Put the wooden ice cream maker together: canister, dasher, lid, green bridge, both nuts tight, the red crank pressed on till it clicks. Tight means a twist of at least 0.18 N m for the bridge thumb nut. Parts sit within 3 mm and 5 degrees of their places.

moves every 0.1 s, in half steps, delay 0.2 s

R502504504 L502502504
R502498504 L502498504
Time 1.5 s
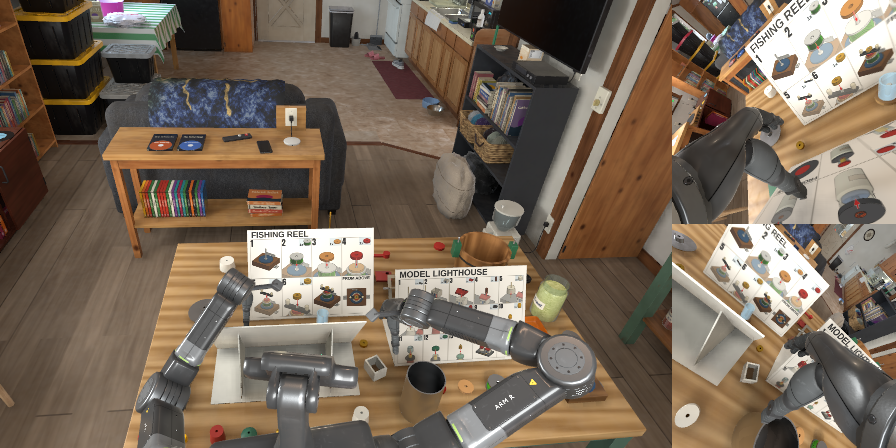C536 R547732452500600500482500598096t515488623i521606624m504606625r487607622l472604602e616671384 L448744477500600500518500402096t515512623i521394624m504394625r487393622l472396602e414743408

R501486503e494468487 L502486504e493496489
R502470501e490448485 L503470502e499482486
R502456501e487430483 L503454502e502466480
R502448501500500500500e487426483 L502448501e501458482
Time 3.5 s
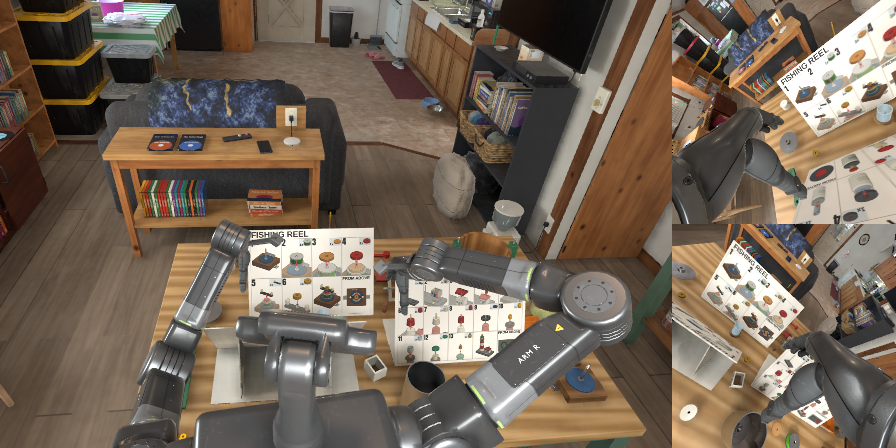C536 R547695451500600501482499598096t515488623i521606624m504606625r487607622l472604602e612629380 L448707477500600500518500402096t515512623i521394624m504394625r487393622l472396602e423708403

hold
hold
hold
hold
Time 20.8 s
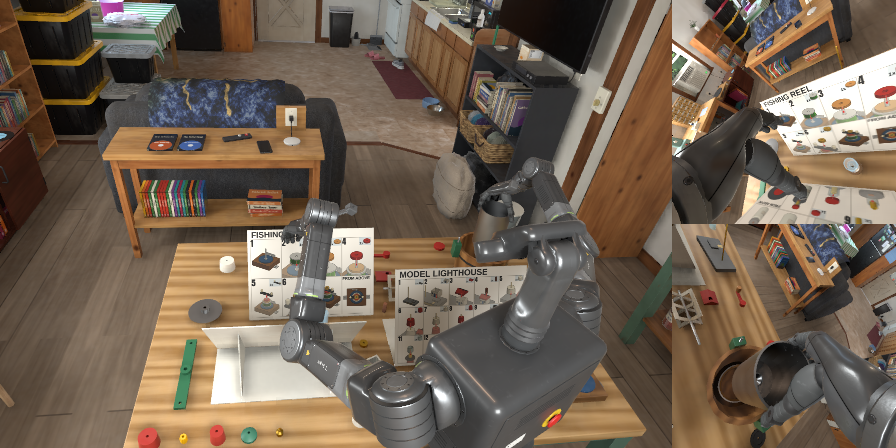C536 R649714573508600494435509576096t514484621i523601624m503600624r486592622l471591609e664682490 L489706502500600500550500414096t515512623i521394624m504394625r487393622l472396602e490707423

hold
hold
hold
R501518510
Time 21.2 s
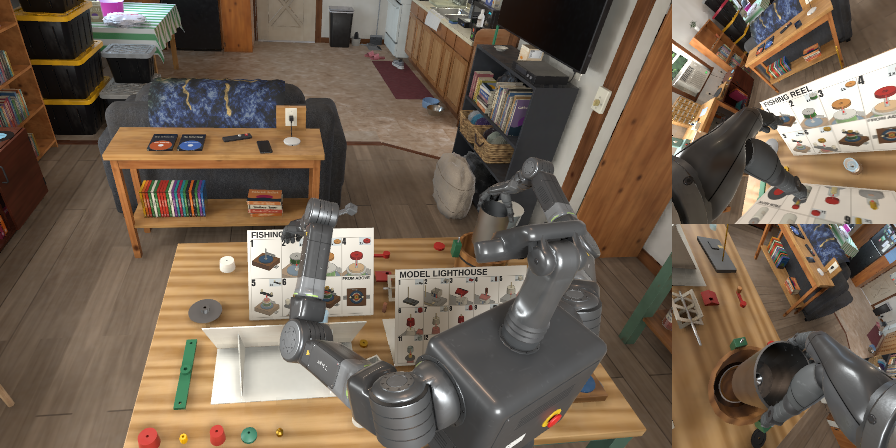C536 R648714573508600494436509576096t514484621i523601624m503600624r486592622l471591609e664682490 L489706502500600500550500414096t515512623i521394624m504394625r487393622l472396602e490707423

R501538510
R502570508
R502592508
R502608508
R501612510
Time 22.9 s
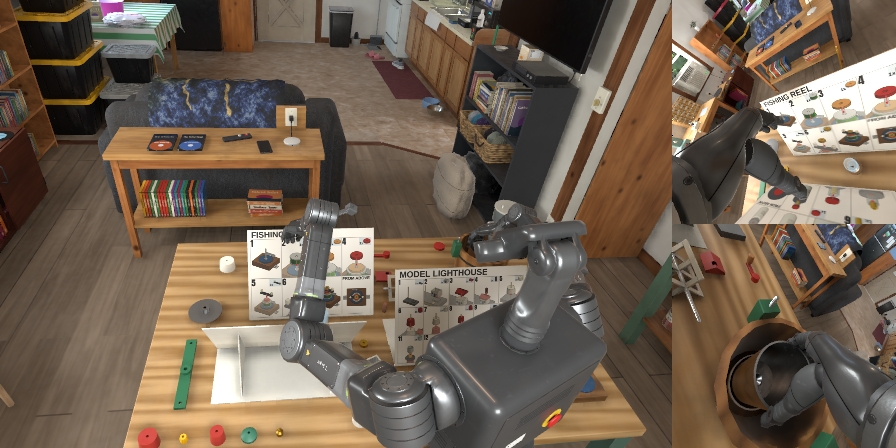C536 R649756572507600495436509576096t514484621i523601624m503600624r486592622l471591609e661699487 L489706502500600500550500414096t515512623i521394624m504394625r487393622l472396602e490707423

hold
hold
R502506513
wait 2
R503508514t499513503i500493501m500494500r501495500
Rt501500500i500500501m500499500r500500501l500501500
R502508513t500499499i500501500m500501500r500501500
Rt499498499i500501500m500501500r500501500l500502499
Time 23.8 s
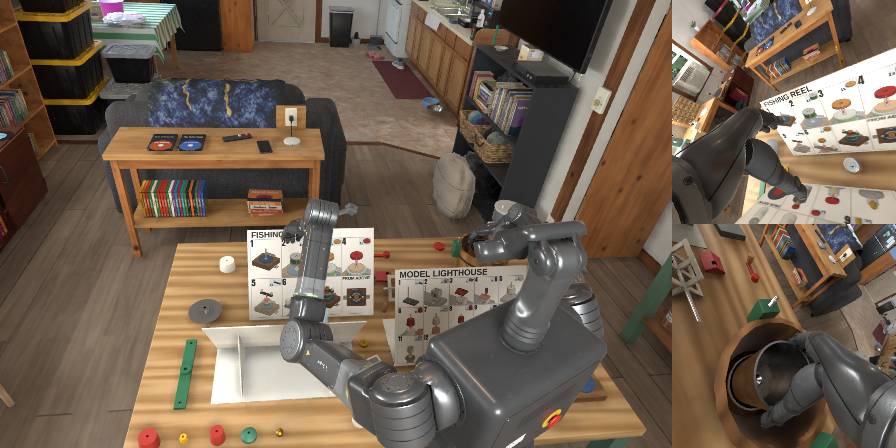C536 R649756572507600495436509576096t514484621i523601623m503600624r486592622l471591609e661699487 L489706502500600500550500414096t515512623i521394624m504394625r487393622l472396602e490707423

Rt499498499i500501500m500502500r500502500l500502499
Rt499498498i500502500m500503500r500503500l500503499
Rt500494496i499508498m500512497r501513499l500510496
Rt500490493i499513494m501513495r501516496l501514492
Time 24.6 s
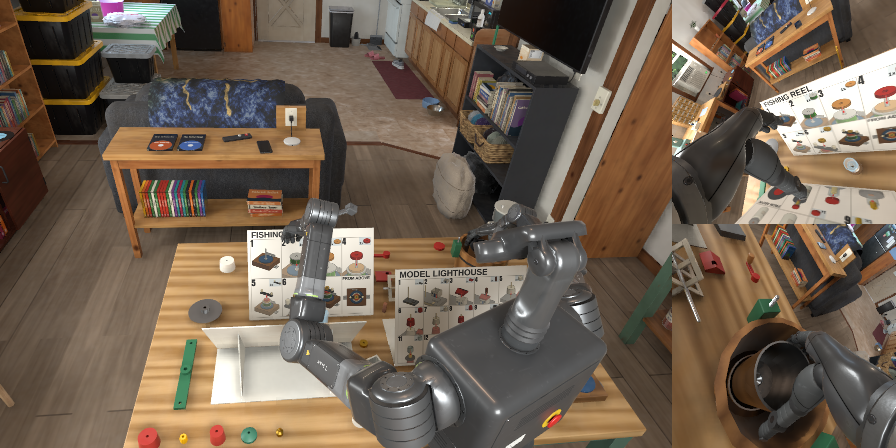C536 R649756572507600494436509576096t514472614i522615619m504614620r487610619l472605602e661699487 L489706502500600500550500414096t515512623i521394624m504394625r487393622l472396602e490707423

R499416513t498504502l500503498
R501400510t501502501m500500501
R501388510t503501500
R501384510t502501500
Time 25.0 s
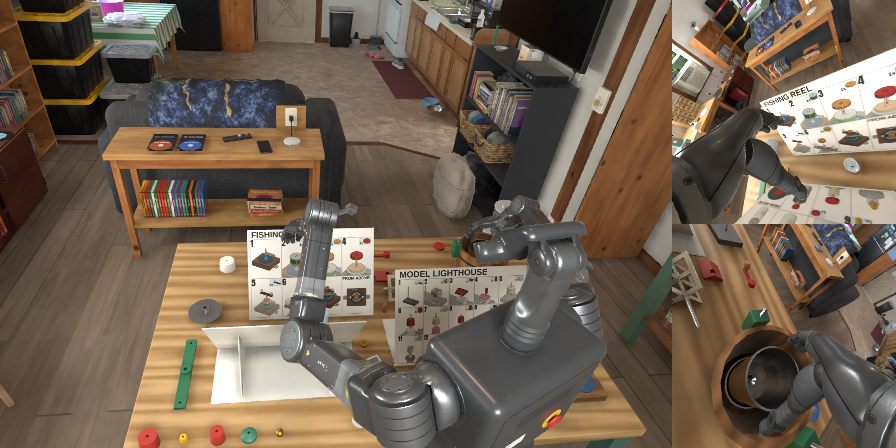C536 R649746573507600495436509576096t514477617i521615619m504616619r487616616l472612597e664695487 L489706502500600500550500414096t515512623i521394624m504394625r487393622l472396602e490707423

R501384510t499501500
R501388510
R501408510t499500500
R498432511
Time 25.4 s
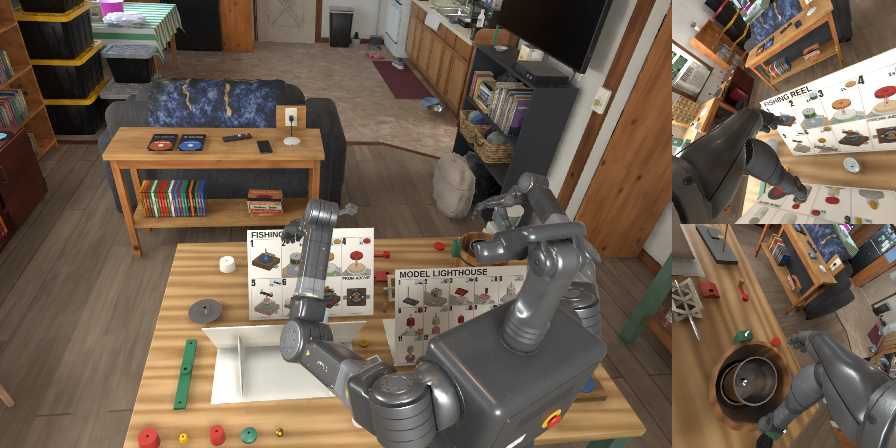C536 R649723572507600495436509576096t516479618i521615619m504616620r487616616l472613596e666687488 L489706502500600500550500414096t515512623i521394624m504394625r487393622l472396602e490707423

R501464510
hold
hold
hold
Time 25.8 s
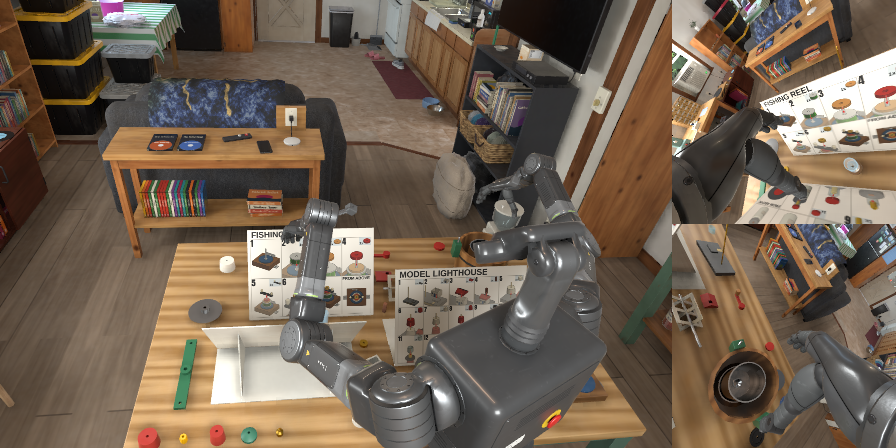C536 R648709572507600495436509576096t515479618i521615619m504616620r487616616l472613596e664681490 L489706502500600500550500414096t515512623i521394624m504394625r487393622l472396602e490707423

R500502512
B500501499
B499506497
B497512495
B495519491
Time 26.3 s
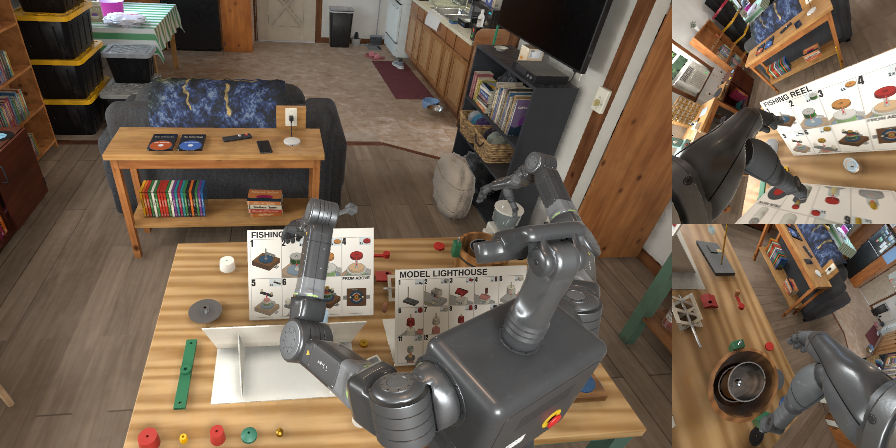C536 R649709572507600495436509576096t515479618i521615619m504616620r487616616l472613596e664681490 L489706502500600500550500414096t515512623i521394624m504394625r487393622l472396602e490707423

B493525488
B492531485
B491537483
R499504509 B490543479
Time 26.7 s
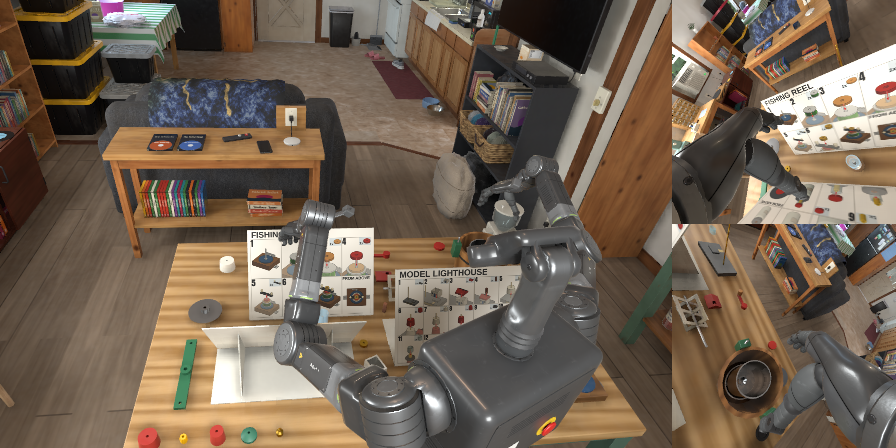C536 R648709566507600494438509578096t515479618i521615619m504616620r487616616l472613596e662681483 L486706499500600500548500412096t515512623i521394624m504394625r487393622l472396602e485707420

B488549477
B487553475
B486557473
B486562470
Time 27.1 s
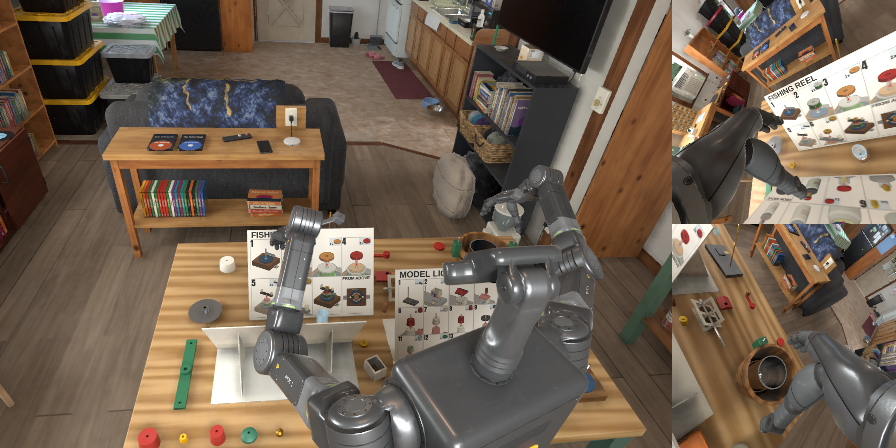C536 R645709549507600494442509581096t515479618i521615619m504616620r487616616l472613596e654681466 L480706492500600500543500410096t515512623i521394624m504394625r487393622l472396602e474707413

B485565468
B485568467
B485571466
B484573466
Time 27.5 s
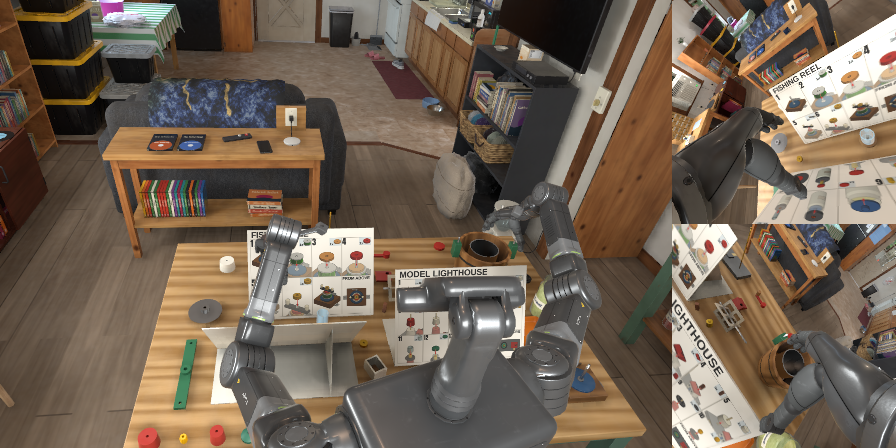C536 R639709526507600493449509586096t515479618i521615619m504616620r487616616l472613596e641681442 L470706482500600500535500406096t515512623i521394624m504394625r487393622l472396602e458707404

R532504498501500503500 B483573465
R526504499 B482573465
B482574465
R496502514 B483574465
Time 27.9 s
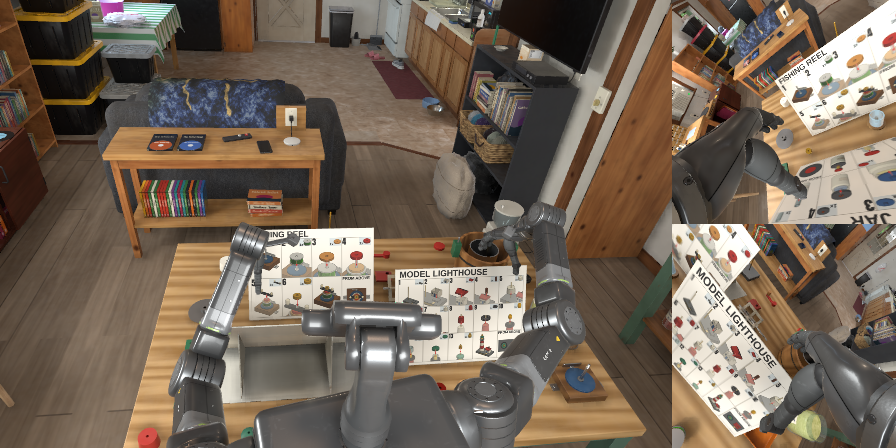C536 R629708499506600493458509590096t515479618i521615619m504616620r487616616l472613596e626681413 L456706473500600500526500403096t515512623i521394624m504394625r487393622l472396602e439707396

R491496506 L489504503 B485574465
R486484489 B485572465
R486480477501498498500 B484570467
B483568468
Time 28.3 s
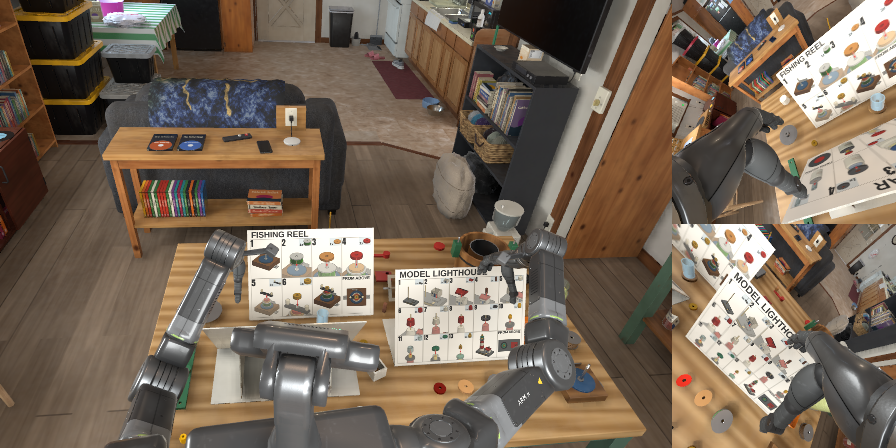C536 R619711475504600491468509594096t515479618i521615619m504616620r487616616l472613596e606681385 L444707466499600499516499401096t515512623i521394624m504394625r487393622l472396602e415708389

R497498493 B484564470
B485560471
B487555473
B488551475
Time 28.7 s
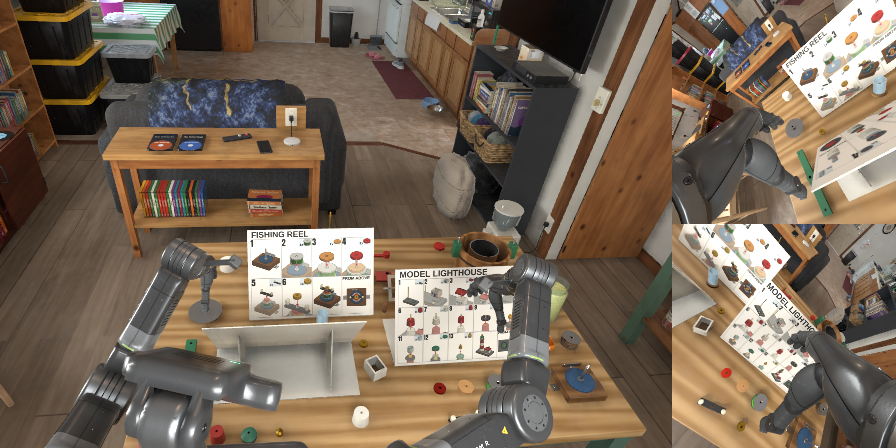C536 R604709448504600492476509597096t515479618i521615619m504616620r487616616l472613596e585682361 L429706457500600500506500400096t515512623i521394624m504394625r487393622l472396602e394708384

B490545478
B490540481
B491535483
B493529486
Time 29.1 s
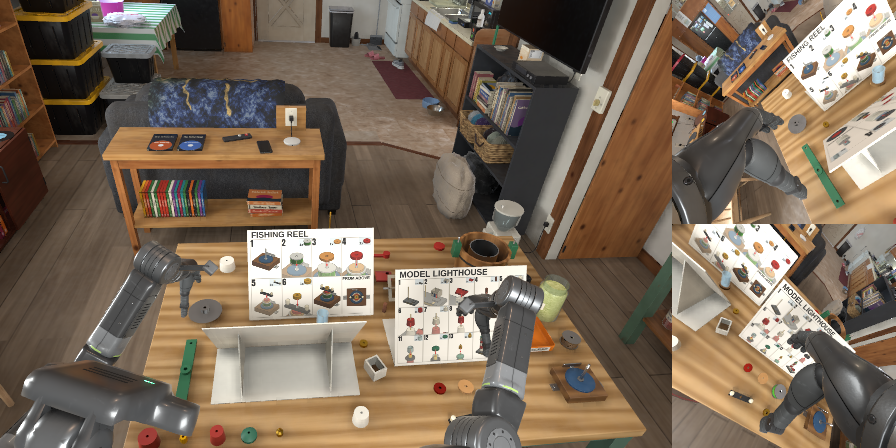C536 R592709432504600491483509598096t515479618i521615619m504616620r487616616l472613596e567682346 L418707453500600500499500400096t515512623i521394624m504394625r487393622l472396602e378708383

B495522489
B496516493
B497509496
B499505497
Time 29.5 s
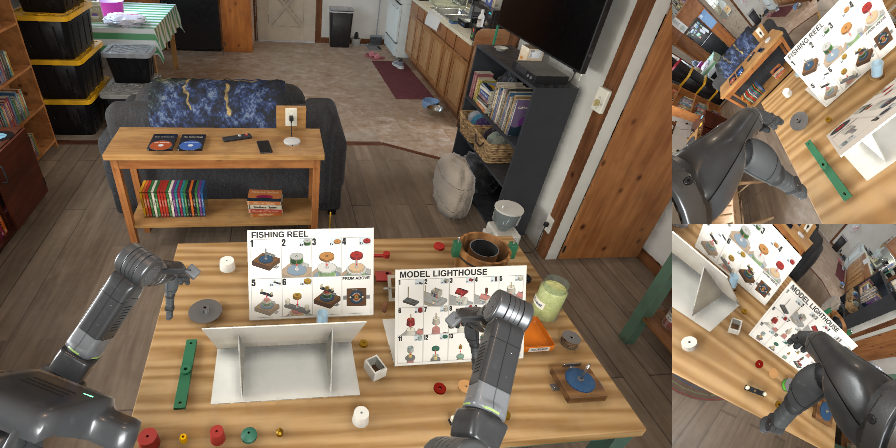C536 R584709422503600491487509599096t515479618i521615619m504616620r487616616l472613596e556682338 L412706451500600500495500400096t515512623i521394624m504394625r487393622l472396602e369708383

B499506494
B498513486
B497522477
B496532468
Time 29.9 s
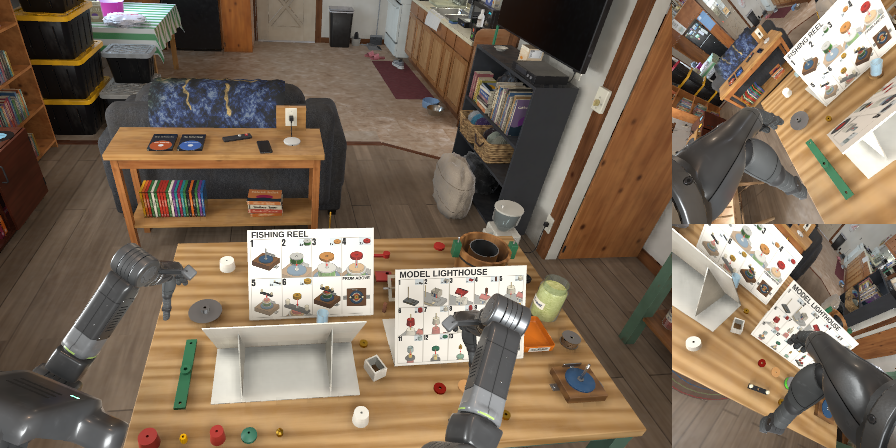C536 R583710420503600491488509599096t515479618i521615619m504616620r487616616l472613596e553682336 L412707451500600500494500400096t515512623i521394624m504394625r487393622l472396602e367708383

R489490495 B495540460
B494547452
B494554446
B494560440
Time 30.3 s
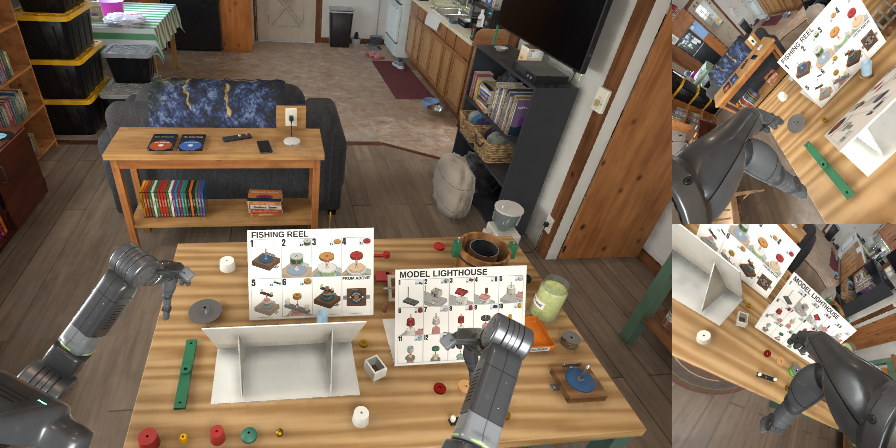C536 R580709405502600491497509599096t515479618i521615619m504616620r487616616l472613596e544682323 L412707450500600500485500401096t515512623i521394624m504394625r487393622l472396602e361708387

B494564435
B494567431
B494571428
B494573426
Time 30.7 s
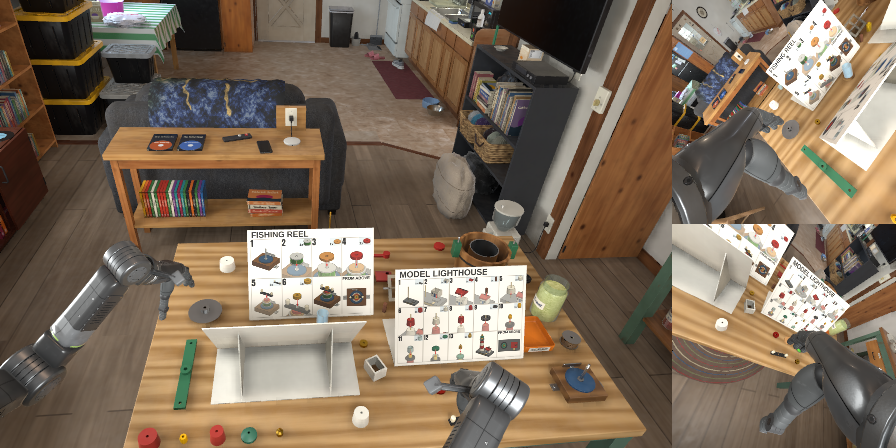C536 R571709376500600490514509599096t515479618i521615619m504616620r487616616l472613596e521682302 L412707450500600500468500405096t515512623i521394624m504394625r487393622l472396602e352708396

B493573425
B493573425
B493572427
B494568431
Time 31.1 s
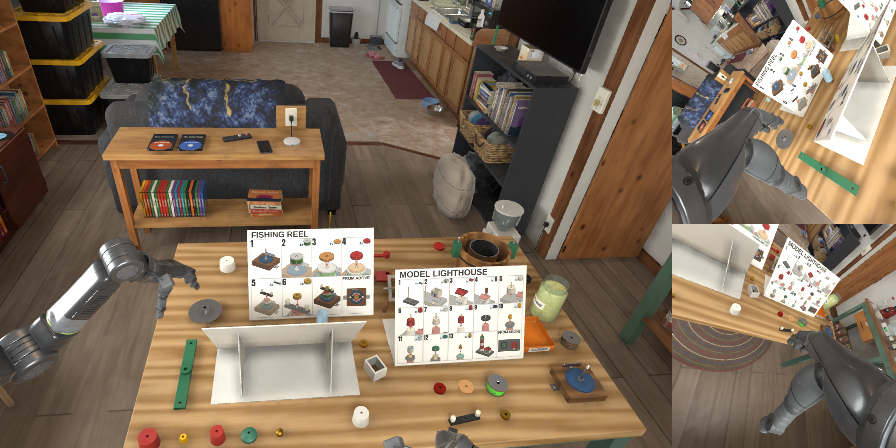C536 R553709344499600491534509593096t515479618i521615619m504616620r487616616l472613596e488682282 L413707449500600500449500414096t515512623i521394624m504394625r487393622l472396602e343708409

B494564435
B494558441
B494553446
B495546453
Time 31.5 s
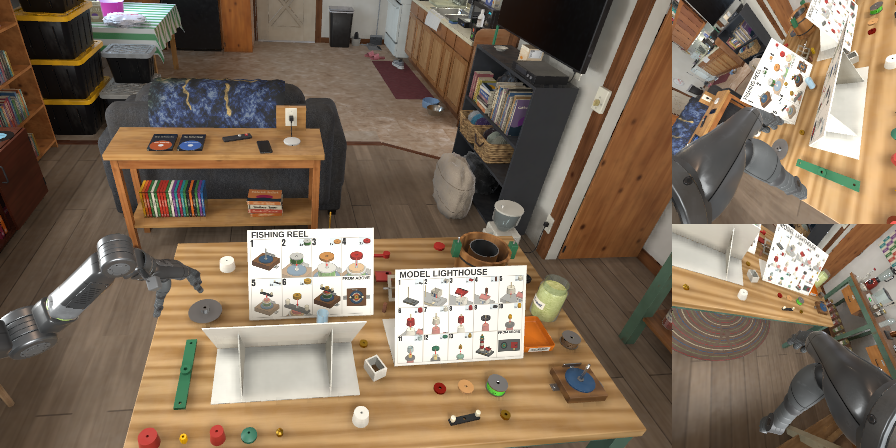C536 R529709317497600491553509585096t515479618i521615619m504616620r487616616l472613596e454682270 L414706449500600500433500426096t515512623i521394624m504394625r487393622l472396602e338708423

B496539460
B496531469
B497522477
B498513486
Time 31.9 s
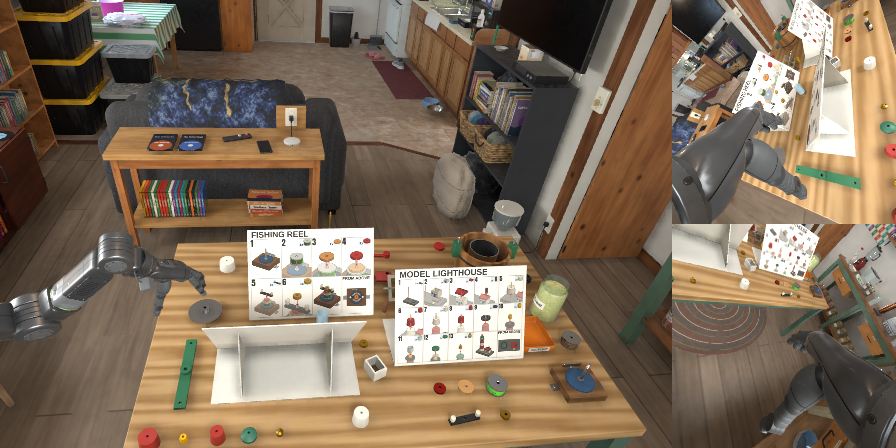C536 R511709302496600492564509576096t515479618i521615619m504616620r487616616l472613596e429682266 L415707448500600500423500436096t515512623i521394624m504394625r487393622l472396602e336708433

B500506494
B502507495
B504515489
B507525481
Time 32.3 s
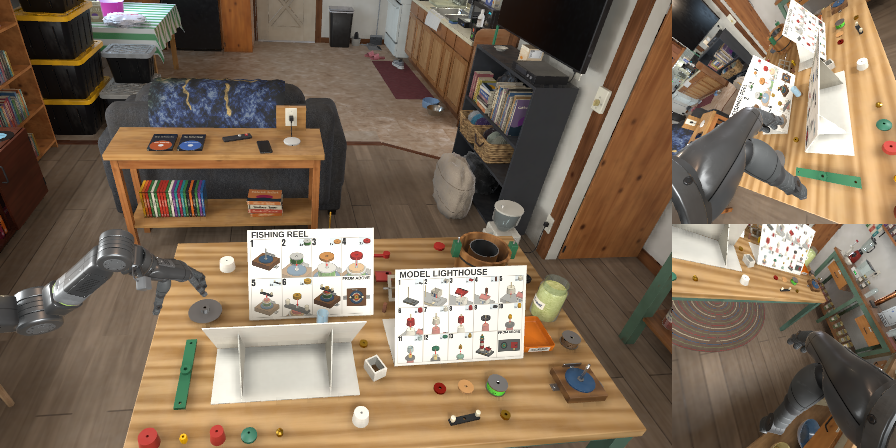C536 R504709297495600492567509573096t515479618i521615619m504616620r487616616l472613596e421682265 L415707448500600500420500440096t515512623i521394624m504394625r487393622l472396602e335708437

B511535475
B514544469
B517552462
B519557457
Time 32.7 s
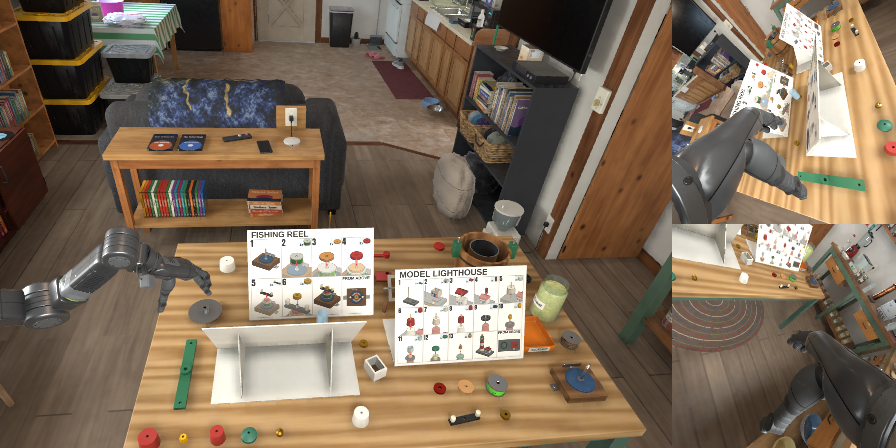C536 R499709296495600492571509570096t515479618i521615619m504616620r487616616l472613596e414682268 L417706451500600500417500444096t515512623i521394624m504394625r487393622l472396602e336708445

B520561454
B522565452
B522567451
B523568449
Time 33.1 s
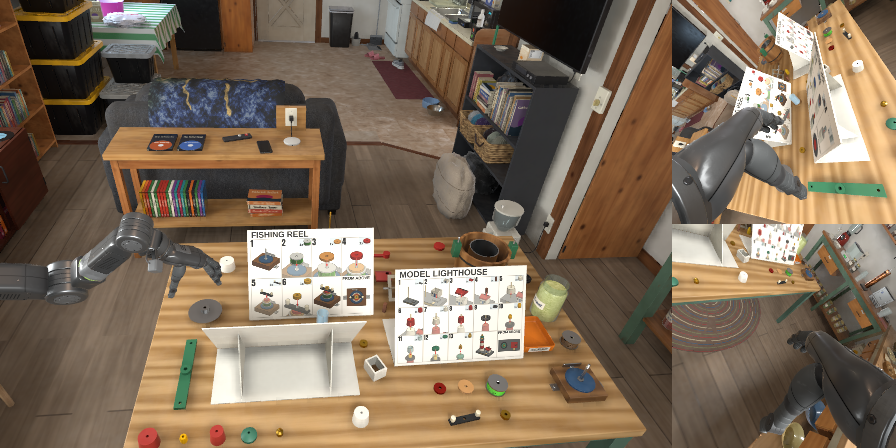C536 R484709298494600493579509561096t515479618i521615619m504616620r487616616l472613596e397682280 L422707462500600500411500454096t515512623i521394624m504394625r487393622l472396602e341708465

B522567450
B522564452
B520561455
B518555459
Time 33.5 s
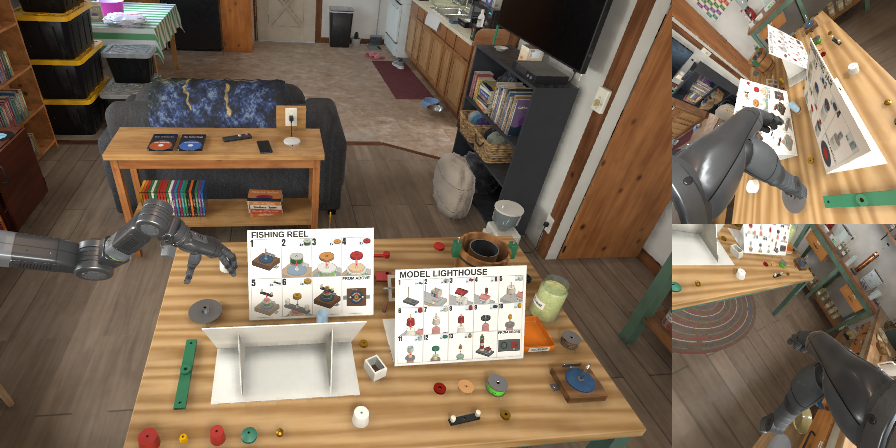C536 R467709302493600494587509549096t515479618i521615619m504616620r487616616l472613596e378682297 L429707473500600500405500467096t515512623i521394624m504394625r487393622l472396602e350708487

B516549464
B513541469
B510532476
B507523483
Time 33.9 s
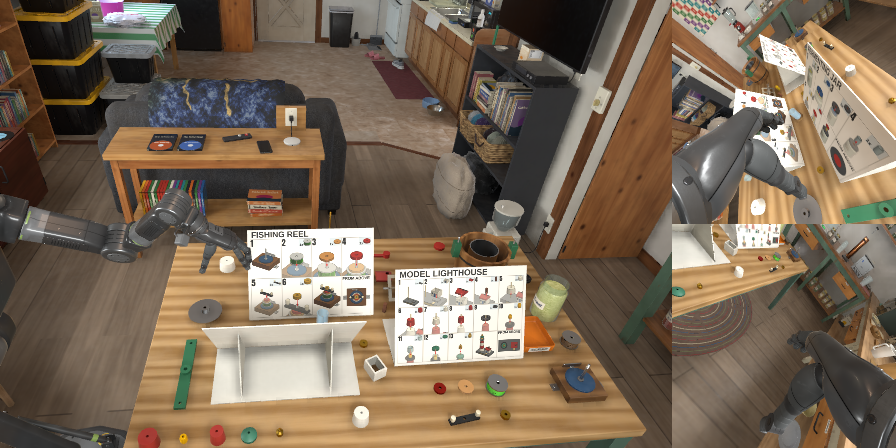C536 R454709307492600495592509538096t515479618i521615619m504616620r487616616l472613596e365682313 L437707481500600500402500479096t515512623i521394624m504394625r487393622l472396602e359708505

B504513491
B501506496
B500507499
B500515499
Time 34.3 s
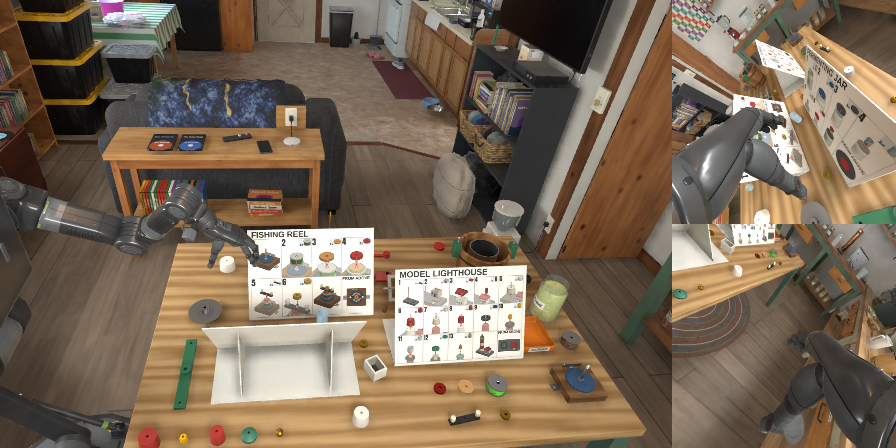C536 R448709310492600495594509533096t515479618i521615619m504616620r487616616l472613596e359682320 L440707485500600500401500484096t515512623i521394624m504394625r487393622l472396602e364708512

B500525498
B499534497
B499542496
B500549495
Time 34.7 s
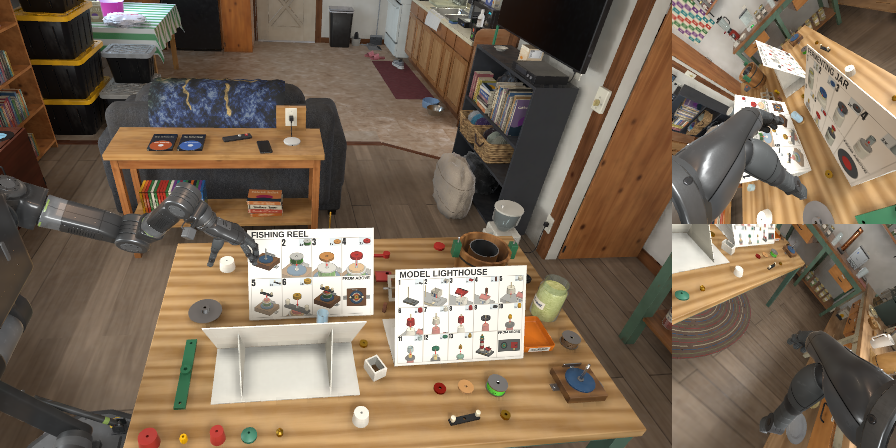C536 R447710313492600496594509533096t515479618i521615619m504616620r487616616l472613596e358682325 L440706488500600501401500485096t515512623i521394624m504394625r487393622l472396602e364708518

B500555494
B499560494
B499566494
B500569494
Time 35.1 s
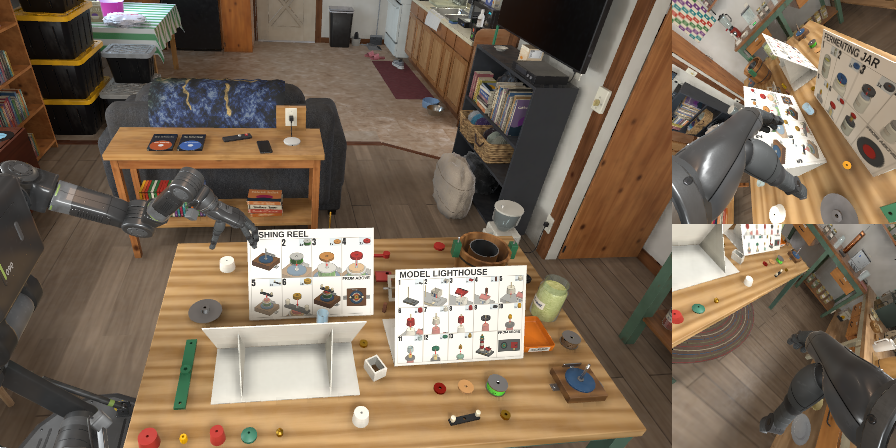C536 R442709332492600495594509531096t515479618i521615619m504616620r487616616l472613596e353682344 L437707507500600500401500486096t515512623i521394624m504394625r487393622l472396602e361708537

B500572493
B499573493
B499574493
B499572493
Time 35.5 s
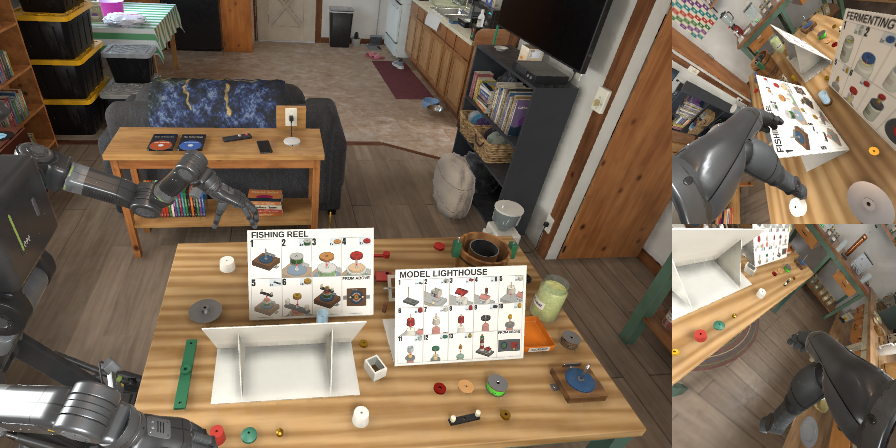C536 R435709357492600495595509530096t515479618i521615619m504616620r487616616l472613596e347682371 L434706532500600500401500488096t515512623i521394624m504394625r487393622l472396602e359708564

B500570493
B500567493
B499563494
B499558494
